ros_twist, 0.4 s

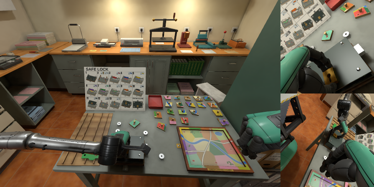R 297 -260 1082, 0 0 -100, -3 100 0, 0, tips 15 59 118, 22 44 122, 5 40 120, -10 42 57, -21 42 51. L 374 108 881, 0 0 -100, -100 -7 0, 30, tips 15 -24 124, 24 -68 126, 6 -69 126, -10 -43 56, -22 -42 51. Base. Head 6 34. Camera 111 10 1396, 80 9 -60, 11 -99 -1

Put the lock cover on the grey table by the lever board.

right_twist: {linear: {x: 0.000, y: 0.000, z: 0.000}, angular: {x: 0.00, y: 0.00, z: 0.00}}
right_gripper: {position: 0.000}
right_thumb: {thumb_x: 0.000, thumb_y: 0.000, thumb_z: 0.000}
right_index: {index_x: 0.000, index_y: 0.000, index_z: 0.000}
right_middle: {middle_x: 0.000, middle_y: 0.000, middle_z: 0.000}
right_ring: {ring_x: 0.000, ring_y: 0.000, ring_z: 0.000}
right_little: {little_x: 0.000, little_y: 0.000, little_z: 0.000}
left_twist: {linear: {x: 0.000, y: 0.000, z: 0.019}, angular: {x: 0.00, y: 0.00, z: 0.00}}
left_gripper: {position: 0.015}
left_thumb: {thumb_x: 0.000, thumb_y: 0.000, thumb_z: 0.000}
left_index: {index_x: 0.000, index_y: 0.000, index_z: 0.000}
left_middle: {middle_x: 0.000, middle_y: 0.000, middle_z: 0.000}
left_ring: {ring_x: 0.000, ring_y: 0.000, ring_z: 0.000}
left_little: {little_x: 0.000, little_y: 0.000, little_z: 0.000}
cmd_vel: {linear: {x: 0.000, y: 0.000}, angular: {z: 0.000}}
head: {pan: 0.00, tilt: 0.00}
